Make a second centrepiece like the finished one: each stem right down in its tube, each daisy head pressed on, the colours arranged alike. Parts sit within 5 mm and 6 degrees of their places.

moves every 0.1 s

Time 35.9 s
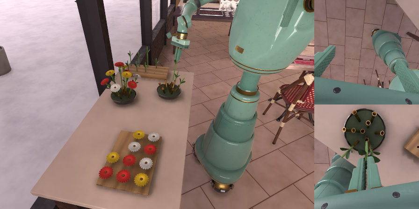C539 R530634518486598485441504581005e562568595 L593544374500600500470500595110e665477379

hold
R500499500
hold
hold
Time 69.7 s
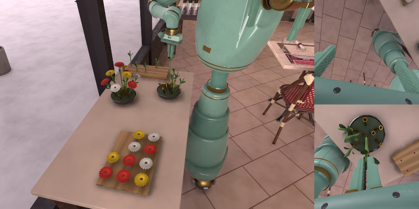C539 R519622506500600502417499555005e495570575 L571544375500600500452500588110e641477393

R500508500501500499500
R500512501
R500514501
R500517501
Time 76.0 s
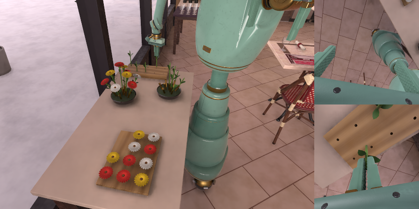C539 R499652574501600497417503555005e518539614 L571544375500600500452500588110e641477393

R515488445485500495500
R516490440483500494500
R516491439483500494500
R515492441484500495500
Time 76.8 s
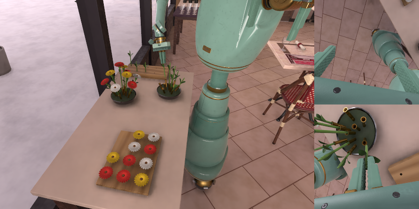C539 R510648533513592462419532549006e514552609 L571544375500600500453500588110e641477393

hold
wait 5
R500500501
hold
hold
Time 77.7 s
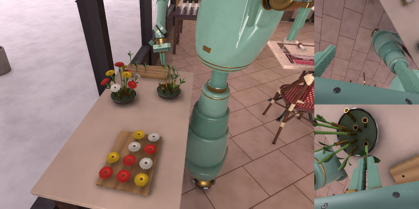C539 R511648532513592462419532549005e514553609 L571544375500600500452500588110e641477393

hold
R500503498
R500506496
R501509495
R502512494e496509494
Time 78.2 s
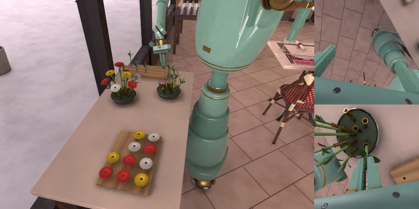C539 R511651531513592462419532549005e514556608 L571544375500600500452500588110e641477393

R502517493
R502520492
R502518493
R502514495
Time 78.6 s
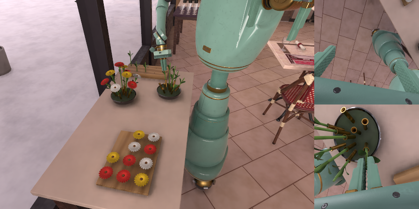C539 R512658528513591462419532549005e512562604 L571544375500600500452500588110e641477393

R501509497
R501505499500501500517
R500502500
R500501500500500500500
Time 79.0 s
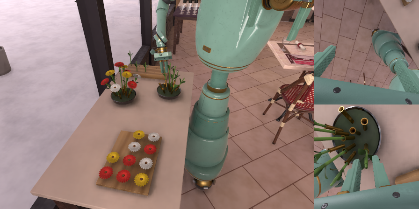C539 R512661527513591462419532549022e512564603 L571544375500600500453500588110e641477393

hold
R500499500
R499494502
R499488505
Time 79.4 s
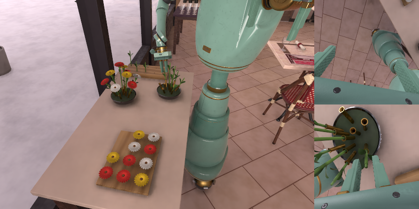C539 R512659527513591462419532549022e512564603 L571544375500600500452500588110e641477393

R498483506
R498482506
R498488504
hold
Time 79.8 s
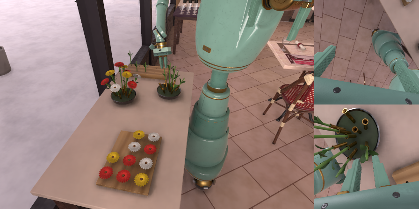C539 R511654529513591462419532549022e513558606 L571544375500600500452500588110e641477393

R500499500
hold
R500499501
R496495506501500501500
R490491514503500501500
R480494524507500502500
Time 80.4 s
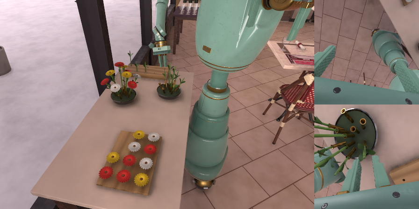C539 R509652532512592463419531550022e513555607 L571544375500600500452500588110e641477393

R470498533511500503500
R465501538514500504500
R463502540515500505500
R462505539515500505500
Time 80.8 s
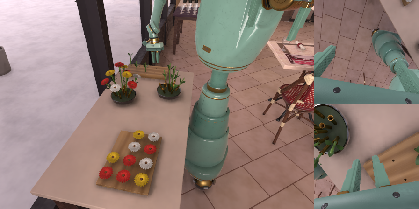C539 R496652547507598480417517554022e512551608 L571544375500600500452500588110e641477393

R462507537515500505500
R465508534514500505500
R469507530511500504500
R478509521507500502500
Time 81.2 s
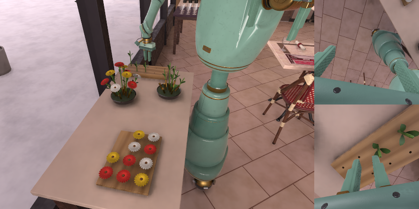C539 R481655561501600499417502555022e511552607 L571544375500600500453500588110e641477393

R487511512
R495508505501500501500
hold
hold
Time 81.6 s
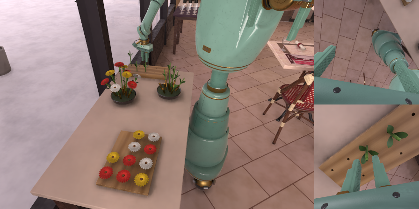C539 R478658564500600501417499556022e510554606 L571544375500600500453500588110e641477393

hold
R500507501
R500514502500500500494
R501518501
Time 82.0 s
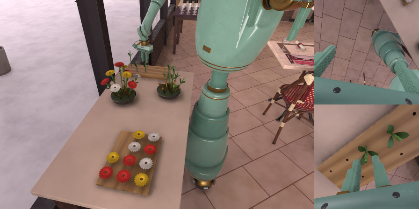C539 R478661564500600502417499556016e510556605 L571544375500600500452500588110e641477393

R501516501
R501510501
R501503500
hold
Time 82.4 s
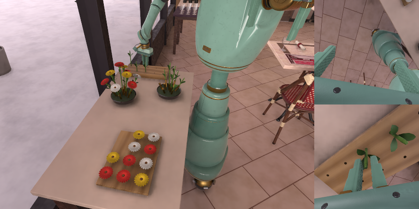C539 R478665564500600501417499556016e510559603 L571544375500600500452500588110e641477393

R500499500500500500484
hold
hold
hold
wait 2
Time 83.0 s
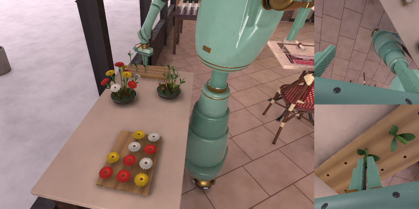C539 R478665564500600501417499556005e510559603 L571544375500600500452500588110e641477393

R501495500
R501488500
R500480500
R500474499
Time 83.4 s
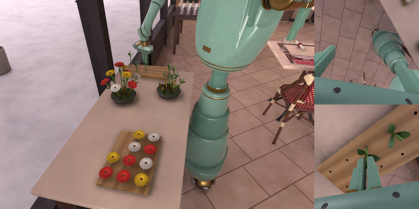C539 R478659564500600502417499556005e510556605 L571544375500600500452500588110e641477393

R500469498501500499500
R501468494502500498500
R505476480504500496500
R510486465505500495500
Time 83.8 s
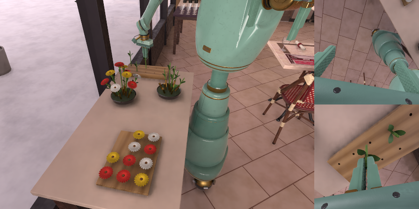C539 R480648559504600505417500556005e510551607 L571544376500600499452500588110e641477393

R513494453506500495500
R513497448506500495500e479527468
R514500447507500494500e477527462
R515500449507500494500
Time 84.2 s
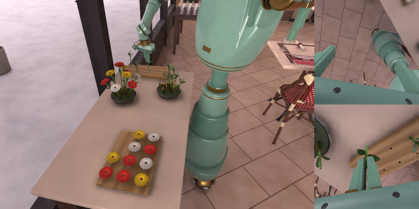C539 R485648538511598514417501556005e503561595 L571544375500600499453500588110e641477393

R516499447506500494500
R515496446506500494500
R515495445506500494500
R515495445506500494500
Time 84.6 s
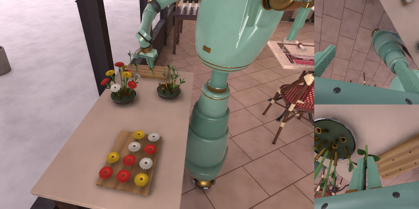C539 R491646515520595523417503556005e495570575 L571544375500600499453500588110e641477393

R515496445506499495500
R516497447506499495500
R517499449506500495500
R516501453505500496500
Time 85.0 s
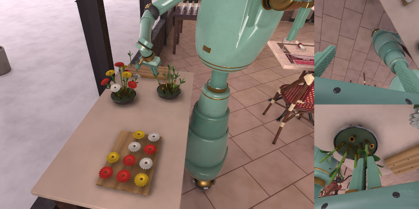C539 R498645493527591532417504556005e491573549 L571544375500600499452500588110e641477393

R513506467502500497500
R510509483
R506508495
hold
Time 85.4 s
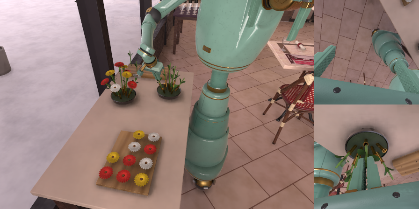C539 R501648486528590533417505556005e493576538 L571544375500600500453500588110e641477393

hold
hold
R501503501
R502506502
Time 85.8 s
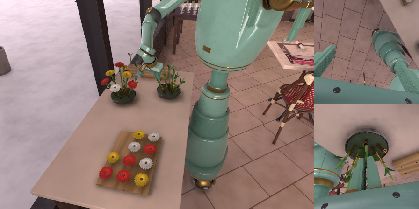C539 R501649486528590533417506556005e493576539 L571544375500600500452500588110e641477393

R503509504
R503512505
R505517506
R506520507
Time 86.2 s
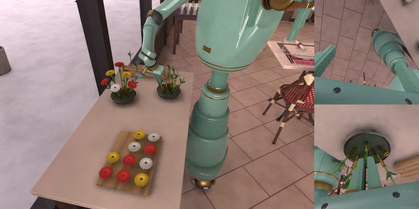C539 R503655488529590533417506556005e495579539 L571544375500600500452500588110e641477393

R506518506
R505514505
R503509504
R501506503501500500517
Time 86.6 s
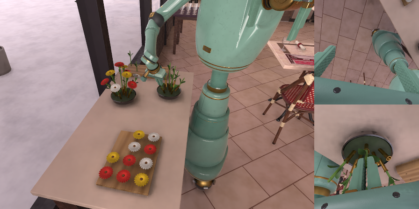C539 R505660490528590532417506556005e497582540 L571544375500600500452500588110e641477393

hold
hold
hold
R500498500
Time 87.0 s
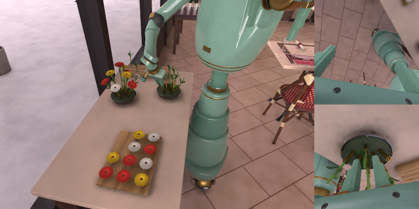C539 R505661490528590533417505556022e498582540 L571544375500600500453500588110e641477393

R498494499
R496490497
R495485494
R495484493
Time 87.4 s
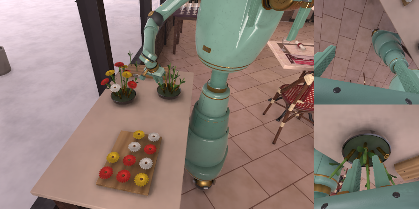C539 R503656489528590533417505556022e496580539 L571544375500600500452500588110e641477393

R496489495
hold
hold
hold
R496493505499500501500
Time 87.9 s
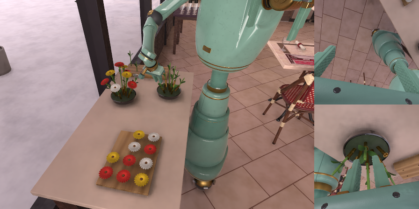C539 R502655488528590533417505556022e495579538 L571544375500600500453500588110e641477393

R490488512
R483492528497500503500
R479500543495500504500
R475503551494500505500
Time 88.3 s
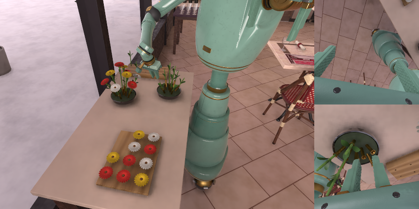C539 R496652498524592529417504556022e493576551 L571544375500600500453500588110e641477393

R472502552493500505500
R472502552494500505500
R473501551494500506500
R473501552494500506500
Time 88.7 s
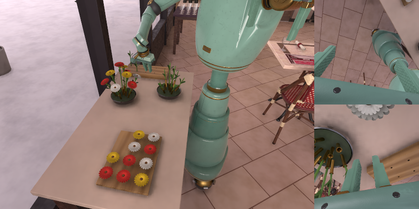C539 R484653520517596520417503555022e495571574 L571544375500600500452500588110e641477393

R474501552494500506500
R474502553494500506500
R476502551494500506500
R476502549493501506500
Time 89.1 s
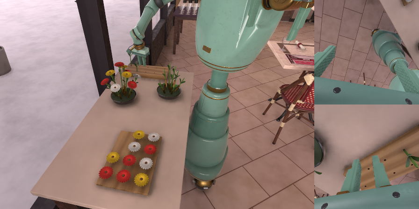C539 R474653541509599512417501555022e501564591 L571544375499600500452500588110e641477393

R475502549493501506500
R475503550494500505500
R477504548495500505500
R484508535
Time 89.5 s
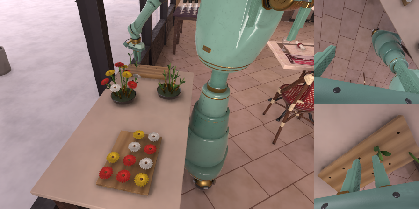C539 R464655562502600503417500556022e506558601 L571544375499600500452500588110e641477393

R490511521499500502500
R496509507
R499503502
hold
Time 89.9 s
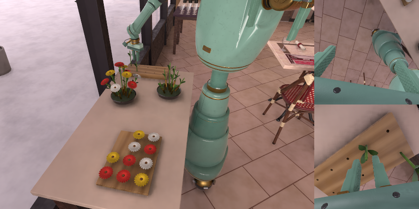C539 R461658567500600502417499556022e507559601 L571544375500600500452500588110e641477393

hold
R499507500
R498514499500500500494
R499518499
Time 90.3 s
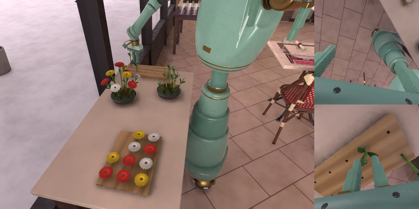C539 R461662567500600502417499556016e507561599 L571544375500600500452500588110e641477393

R500515499
R501509499
R501503500
hold
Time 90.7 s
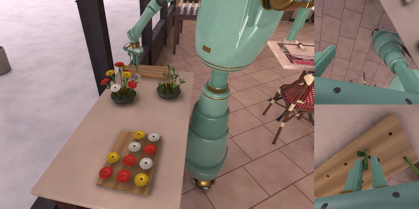C539 R461665567500600502417499556016e506564597 L571544375500600500453500588110e641477393

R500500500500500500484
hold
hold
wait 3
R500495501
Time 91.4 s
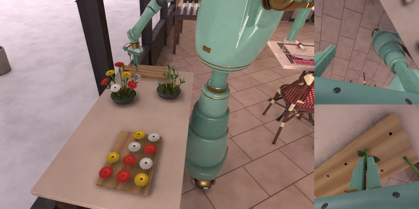C539 R461665567500600502417499556005e506564597 L571544375500600500452500588110e641477393

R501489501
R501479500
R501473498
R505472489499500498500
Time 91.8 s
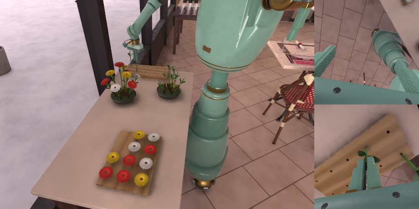C539 R461658567500600502417499556005e507559601 L571544375500600500452500588110e641477393

R511477478499500495500
R518484466499500492500
R523490457498500490500
R525493452497500488500
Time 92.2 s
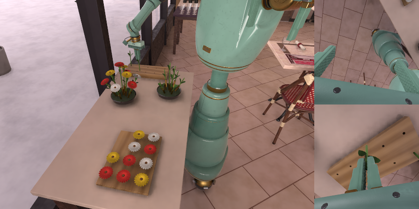C539 R468650554509600500417508556005e505558599 L571544375500600500452500588110e641477393

R523493453497500488500
R524493453498500488500
R525492452498500488500
R526493452498499489500
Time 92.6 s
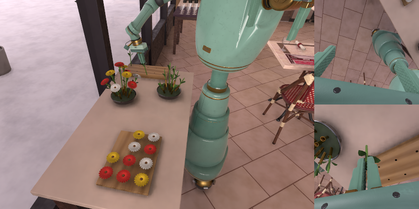C539 R477647534526597497420523555005e501564591 L571544375500600500452500588110e641477393

R527494454497500489500
R527495455497500490500
R526497459498500491500
R521503470
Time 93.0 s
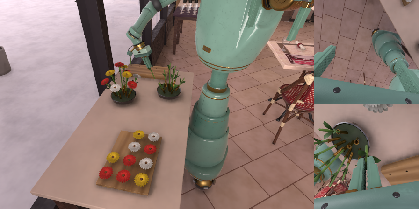C539 R488645515539592494424536554005e497569580 L571544375500600500452500588110e641477393

R514507483499500498500
R507506493
hold
R500500500
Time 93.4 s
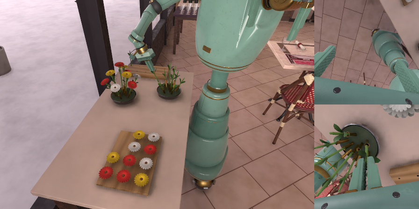C539 R492647511541591493425538554005e497572577 L571544375500600500453500588110e641477393

hold
hold
hold
R502504501
R504508501
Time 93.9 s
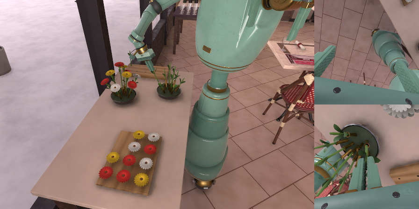C539 R492648511541591493425538554005e497572577 L571544375500600500452500588110e641477393

R506512501
R507514500
R509518500
R510520499
